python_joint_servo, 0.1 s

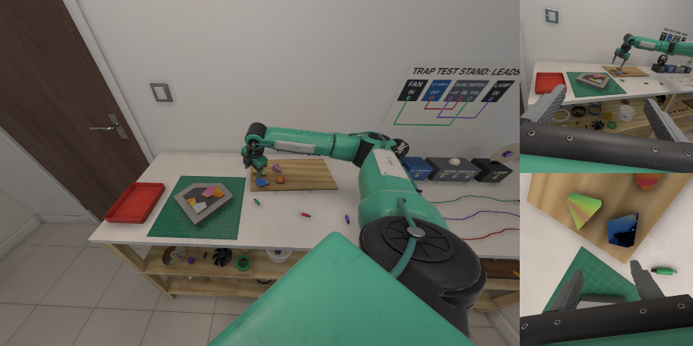R joints 70 63 -74 105 -110 83 126, 605 -382 953, 23 -5 -97, -97 -9 -23, 66. L joints -12 34 51 125 127 -87 136, 363 392 1134, 43 -90 -7, -90 -43 2, 110. Torso joints 655. Base. Head -37 41. Camera 120 -51 1454, 60 -46 -66, -61 -79 0
right.servo_j([1.229, 1.095, -1.287, 1.824, -1.916, 1.442, 2.205])
right.gripper.move(0.066)
left.servo_j([-0.206, 0.599, 0.888, 2.181, 2.215, -1.513, 2.381])
left.gripper.move(0.110)
torso.move(0.655)
base.move(0.000, 0.000, 0.000)
head.move(-0.653, 0.714)

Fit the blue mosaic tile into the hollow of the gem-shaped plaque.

right.servo_j([1.210, 1.092, -1.277, 1.689, -1.786, 1.508, 2.221])
